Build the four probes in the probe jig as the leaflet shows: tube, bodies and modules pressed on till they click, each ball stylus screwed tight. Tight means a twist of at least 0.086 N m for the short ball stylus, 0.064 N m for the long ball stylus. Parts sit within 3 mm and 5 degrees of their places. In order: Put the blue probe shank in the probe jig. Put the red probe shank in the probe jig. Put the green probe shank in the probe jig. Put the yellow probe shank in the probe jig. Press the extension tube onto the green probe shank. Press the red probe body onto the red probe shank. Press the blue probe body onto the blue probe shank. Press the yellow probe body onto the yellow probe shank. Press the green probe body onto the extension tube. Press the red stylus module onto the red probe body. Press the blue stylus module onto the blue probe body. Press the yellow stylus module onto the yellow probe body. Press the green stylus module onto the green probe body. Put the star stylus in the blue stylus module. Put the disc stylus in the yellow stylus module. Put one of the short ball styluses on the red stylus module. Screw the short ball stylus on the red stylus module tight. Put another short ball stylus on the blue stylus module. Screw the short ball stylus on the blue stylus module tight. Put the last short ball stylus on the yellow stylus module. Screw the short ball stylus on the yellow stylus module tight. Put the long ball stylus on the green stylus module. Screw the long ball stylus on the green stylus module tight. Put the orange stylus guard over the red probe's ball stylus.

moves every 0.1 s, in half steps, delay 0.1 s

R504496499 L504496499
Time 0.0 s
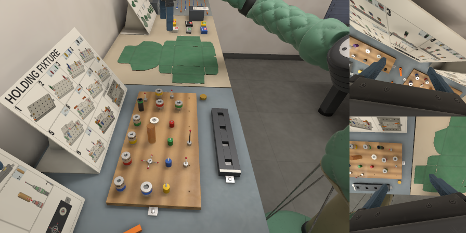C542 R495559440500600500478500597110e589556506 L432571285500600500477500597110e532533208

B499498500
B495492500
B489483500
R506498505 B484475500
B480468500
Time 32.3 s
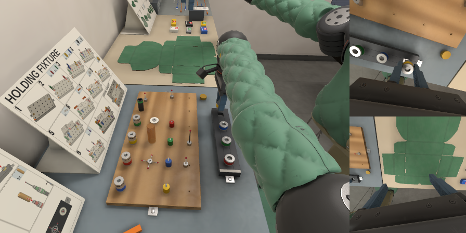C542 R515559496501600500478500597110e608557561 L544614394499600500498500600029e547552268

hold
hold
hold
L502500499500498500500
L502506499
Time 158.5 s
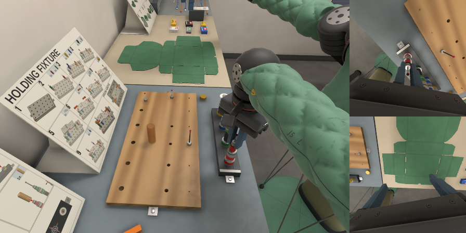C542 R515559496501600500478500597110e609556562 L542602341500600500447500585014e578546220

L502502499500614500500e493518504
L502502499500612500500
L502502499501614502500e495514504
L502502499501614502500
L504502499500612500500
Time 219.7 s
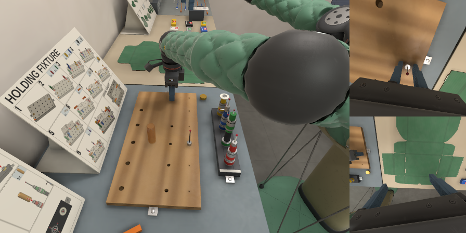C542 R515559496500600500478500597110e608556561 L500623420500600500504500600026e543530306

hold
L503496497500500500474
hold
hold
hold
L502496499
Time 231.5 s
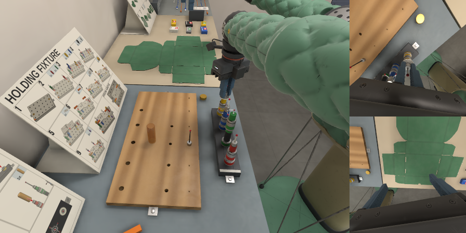C542 R515559496501600500478500597110e608557561 L545601394500600500592500538013e554517270

L504500499500614500500e486542502
L504500499500612500500
L504500499500610500500e489540503
L504500499500612500500
L504500499500612500500e490536501
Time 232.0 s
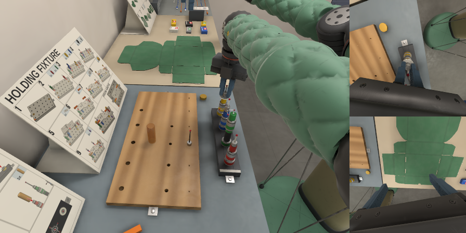C542 R515559496501600500478500597110e608556561 L545601394500600500580500440013e551526269

L504500499500610500500
L504500499500614500500e490536507
L504500499500614500500
L504500499500612500500e492532507
L504500499500614500500
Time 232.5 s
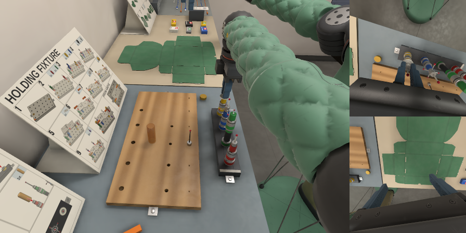C542 R515559496501600500478500597110e609556561 L545601394500600500490500401013e550534268

L504500499500612500500e493528504
L504500499500612500500
L504500499500610500500
L504500499500578500500e494522508
L504500499500536500500
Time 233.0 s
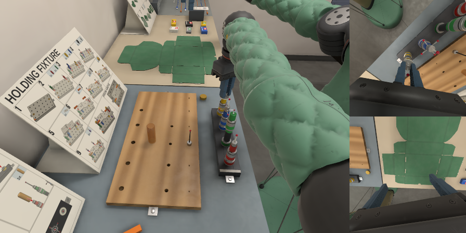C542 R515559496501600500478500597110e609556561 L545601394500600500411500455013e549541267

hold
hold
L502500499500500500510
L502500499500500500508
L504500499
hold
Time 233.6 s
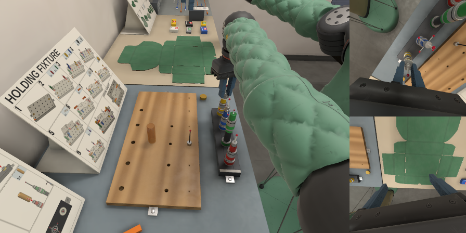C542 R515559496501600500478500597110e608556561 L545601394499600500407499462023e549541267

L504496499500498500500
L502496499500466500500
L502496499500422500500e499490509
L504494499500396500500
L504494499500388500500e501478504
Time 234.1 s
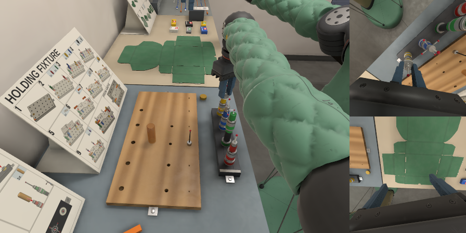C542 R515559496501600500478500597110e609556561 L545601394500600500420500439021e549540268

L502496499502388499500
L501496498500388500500e500482508
L503496497500386500500
L504496499500390500500e502476512
L502498499500386500500
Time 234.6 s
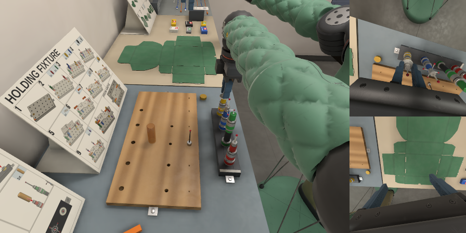C542 R515559496501600500478500597110e609556561 L545600394500600500511500401021e550533268

L502496499500388500500e503474510
L504498499500388500500
L503496497500386500500e503472511
L501498498500388500500
L501496498500388500500e504472511
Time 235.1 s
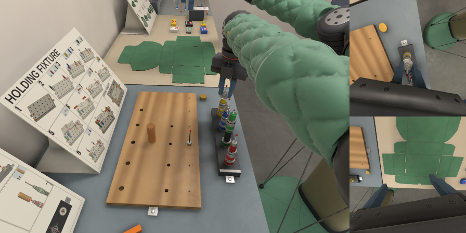C542 R515559496501600500478500597110e608557561 L545601394500600500591500458021e552525269

L502496499500390500500
L504496499500386500500e505468517
L504498499501388502500
L501498498501388502500e507468515
L501496498502388499500
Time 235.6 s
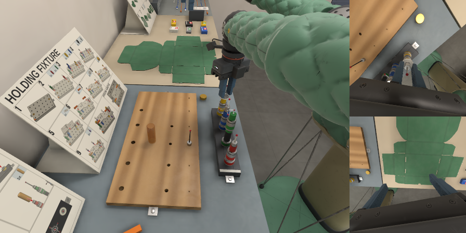C542 R515559496501600500478500597110e608556561 L545601394500600500582500557021e554515271

L501496498502386499500e508466520
L504498499500382500500
L504496499500382500500e511458528
R504496499 L502496499500382500500
L502496499500382500500e514454527
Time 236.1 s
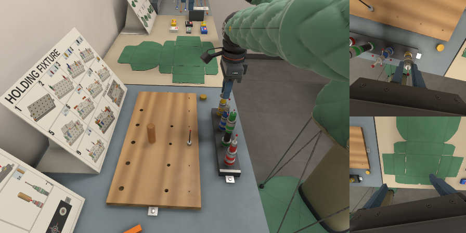C542 R515559496501600500478500597110e608556561 L545601394500600500492500600021e558504275

L502496499502382499500
L503496497500382500500e518450532
L503498497500388500500
L504496499501424502500
L502498499501466502500
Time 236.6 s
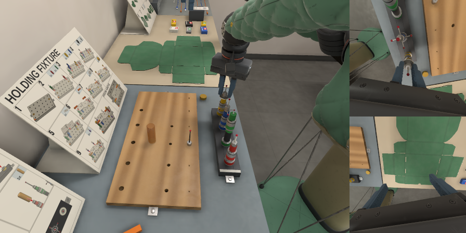C542 R515559496501600500478500597110e608556561 L545600394500600500409500540021e564489281

L501498498
hold
hold
hold
hold
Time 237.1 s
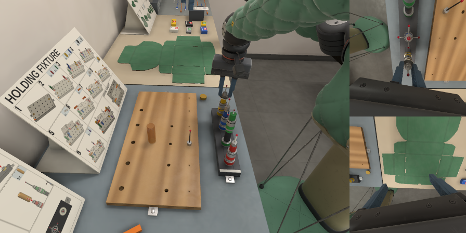C542 R515559496501600500478500597110e608557561 L545601394500600500404500526021e565487282

L502496499
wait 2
L502498499
hold
L504496499500500500479
hold
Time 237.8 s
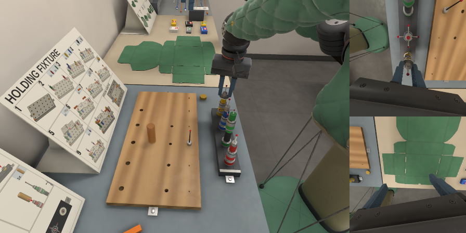C542 R515559496501600500478500597110e608557561 L545600394500600500404500526021e565488282

hold
L502498499
L502498499500518500500
L502500499500562500500e478540490
L501500498500600500500
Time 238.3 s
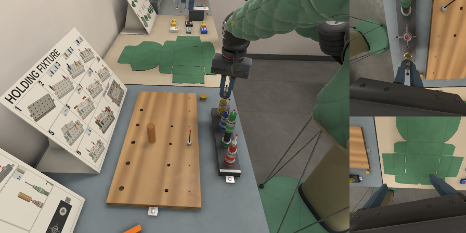C542 R515559496501600500478500597110e608557561 L545600394500600500407500536013e564488282

L503502497500616500500e466566479
L504502499500620500500
L504502499500620500500e471564486
L502502499500618500500
L502502499500618500500e477558492
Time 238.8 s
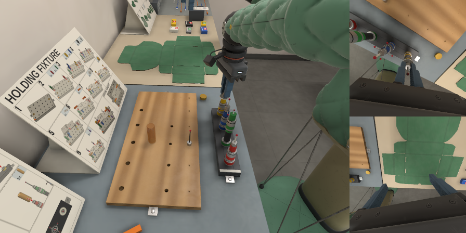C542 R515559496501600500478500597110e609556561 L545600394500600500486500599013e558502275

L502502499500616500500
L504502499500614500500e479554494
L504502499500612500500
L504502499500614500500e482550497
L504502499500614500500
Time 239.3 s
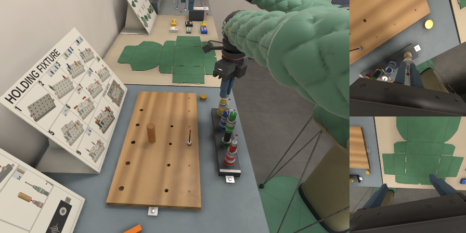C542 R515559496501600500478500597110e609556561 L545600394500600500578500562013e554514271

L502502499500614500500e485546500
L502502499500614500500
L504502499500614500500e487542500
L504502499500614500500
L504502499500614500500e489538504
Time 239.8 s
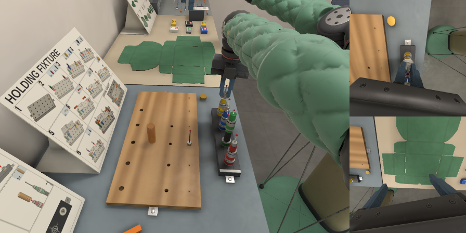C542 R515559496501600500478500597110e608557561 L545600394500600500593500464013e552524269

L504502499500614500500
L504502499500614500500e490536501
L504502499500614500500
L504502499500614500500e490536503
L504502499500614500500
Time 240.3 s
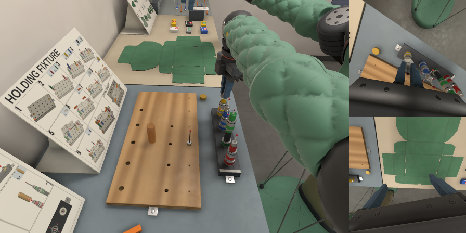C542 R515559496501600500478500597110e608556561 L545600394500600500517500401013e550532268

L504502499500612500500e491536505
L504502499500612500500
L504502499500612500500e493530504
L504502499500616500500
L504502499500594500500e494524508
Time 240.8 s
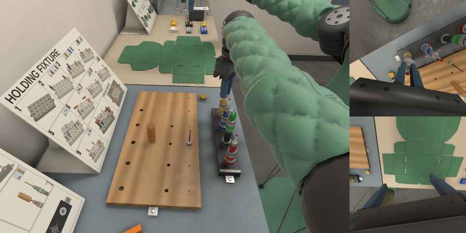C542 R515559496501600500478500597110e609556561 L545600394500600500424500435013e549539268

L504502499500548500500
hold
hold
L504502499502500499510
L504502499502500499508
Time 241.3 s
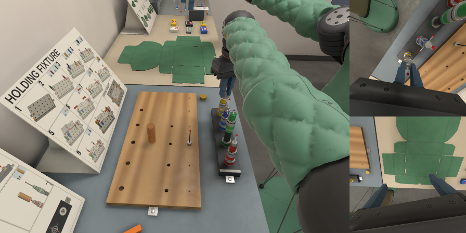C542 R515559496501600500478500597110e608557561 L545600394499600500408499462013e549541268

hold
hold
L502496499500494500500
L504494499500458500500
L504494499500416500500e499486511
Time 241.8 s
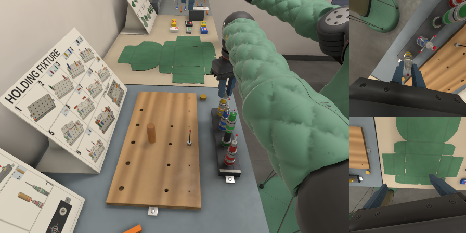C542 R515559496501600500478500597110e608557561 L545601394500600500410500457021e549541268

L504496499500394500500
L501494498500390500500e500480508
L501496498500390500500
L502496499500386500500e501478510
L504498499500386500500
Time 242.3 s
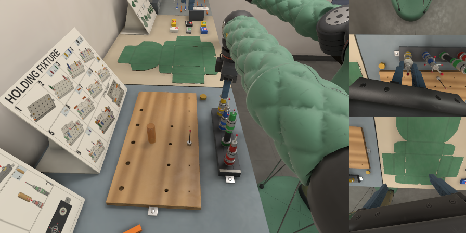C542 R515559496501600500478500597110e609556562 L545600394500600500484500401021e549536268

L502496499500388500500e502476512
L501496498500388500500
L504496499500388500500e502476508
L504498499500386500500
L502496499500388500500e503474510
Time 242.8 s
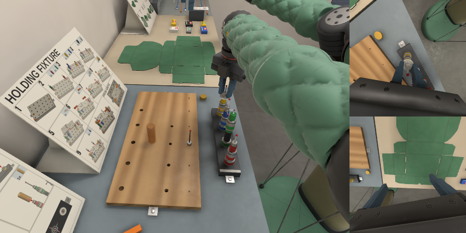C542 R515559496501600500478500597110e609556561 L545600394500600500577500436021e551528269

L501498498500388500500
L501498498500388500500e504472513
L504498499500390500500
L504496499500390500500e505470515
L502496499501390502500
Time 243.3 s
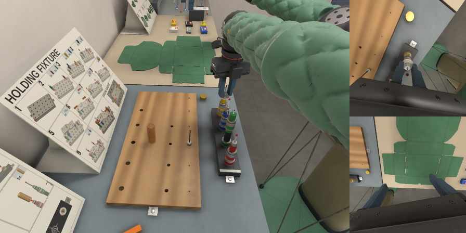C542 R515559496501600500478500597110e608556561 L545601394500600500595500532021e553519270

L501496498500388500500e507466517
L503498497500388500500
L501496498500386500500e508464519
L504496499502384499500
L504496499500382500500e511458524
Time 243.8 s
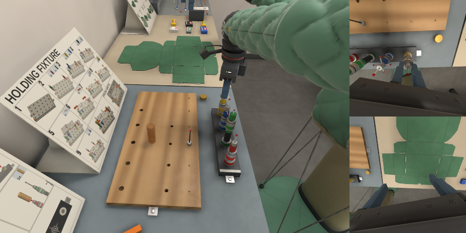C542 R515559496501600500478500597110e608556561 L545600394500600500519500598021e556509273

L504498499500384500500
L502496499501382502500e515454529
L502496499501382502500e516452531
L501496498500384500500e517452535
L501498498502388499500
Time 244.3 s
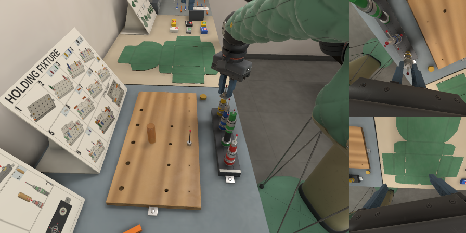C542 R515559496501600500478500597110e608557561 L545600394500600500423500563021e561495279

L501498498500432500500
L504498499500472500500
hold
hold
L501496498500502500479
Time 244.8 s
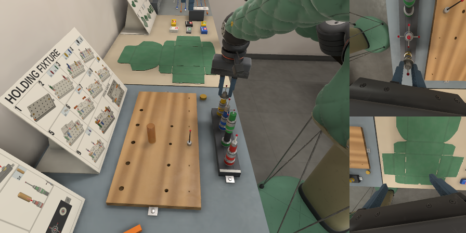C542 R515559496501600500478500597110e608557561 L545601394500600500403500526021e564488282

hold
hold
hold
L504498499501508502500
L504498499501548502500e484528496
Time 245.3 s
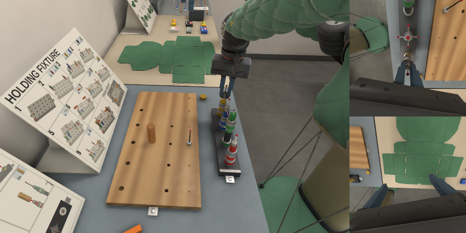C542 R515559496501600500478500597110e608557561 L545600394500600500404500527014e564488282

L504500499500592500500
L502500499499612498500e466566479
L501502498500618500500
L502502499500618500500e470564484
L504502499500620500500
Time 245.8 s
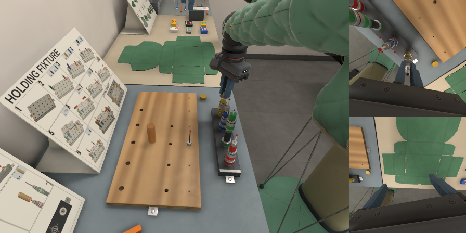C542 R515559496501600500478500597110e608557561 L545600394500600500458500591014e560499277

L504502499500620500500e476558489
L504500499500620500500
L502500499500614500500e479554494
L502500499500614500500
L504500499500612500500e484548495
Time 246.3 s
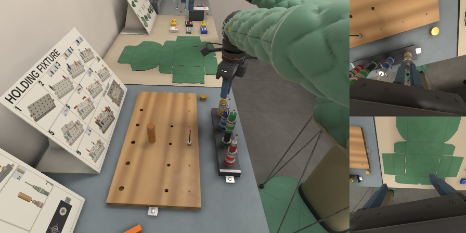C542 R515559496501600500478500597110e609556561 L545600394500600500560500580014e555512272

L504500499500614500500
L504500499500612500500e485546500
L502500499500610500500
L504500499500612500500e486542502
L504500499500612500500
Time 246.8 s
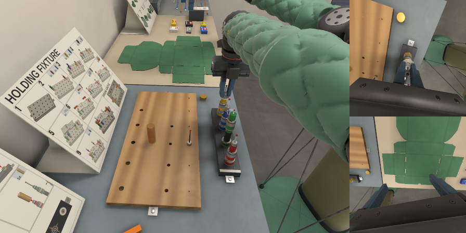C542 R515559496501600500478500597110e608557561 L545600394500600500600500490014e552522270

L504500499500614500500e489538504
L504500499500614500500
L502500499500614500500e490536503
L502500499500612500500
L504500499500612500500e491532505
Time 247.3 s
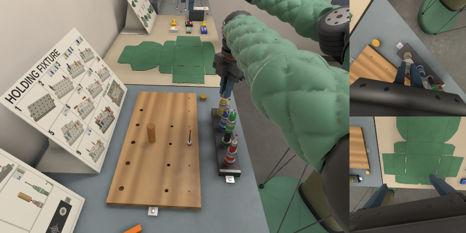C542 R515559496501600500478500597110e608557561 L545601394500600500542500409014e550530268

L504500499500610500500
L504500499500612500500e492530507
L504500499500614500500
L504500499500612500500
L504500499502612499500e494532506
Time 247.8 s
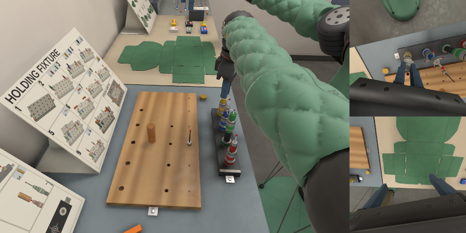C542 R515559496501600500478500597110e609556561 L545601394500600500444499417014e549537268

L504500499502602499500
L504500499500562500500
L504500499500522500500
hold
hold
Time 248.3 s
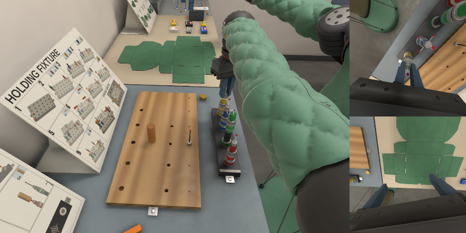C542 R515559496501600500478500597110e609556561 L545601394500600500407500462014e549541268

L504500499500498500510
L504500499500498500508
hold
hold
L502496499500490500500
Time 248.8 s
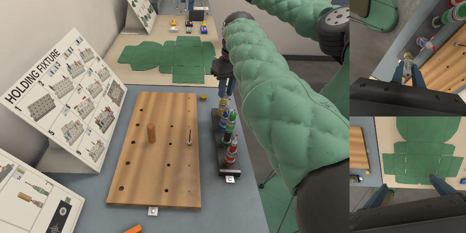C542 R515559496501600500478500597110e608556561 L545601394500600500408500462022e548542268

L502490499500448500500e499488504
L502484499500408500500e501476504
L504480499500388500500e503470503
L504482499500384500500e503472503
L501486498500384500500e502476508
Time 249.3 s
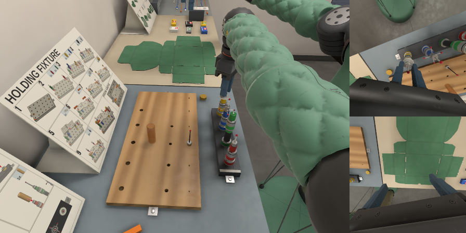C542 R515559496501600500478500597110e609556561 L545598394500600500451500413022e549537268

L501492498500386500500e502476508
L502498499501386502500e502476508
L504498499501384502500
L504498499500386500500e503474510
L502496499500386500500
